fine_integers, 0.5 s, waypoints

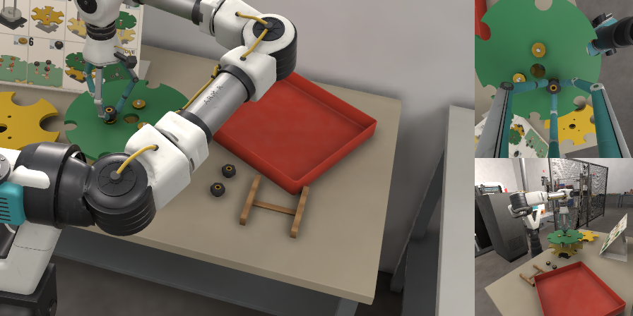R 459 -51 201, 0 0 -100, -51 86 0, 25, tips 0 -20 198, 16 10 199, -16 9 199. Base. Camera -632 -438 1140, 73 6 -68, 14 -99 7
45857,-5146,20083,-8283,30301,-60,2505,0,-1957,19842,1550,978,19864,-1645,926,19866,0,0,0

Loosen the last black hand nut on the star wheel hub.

45852,-5104,20073,-24794,19300,26,2726,0,1144,18641,-2223,-1300,17916,2248,-1210,17913,4,4,0
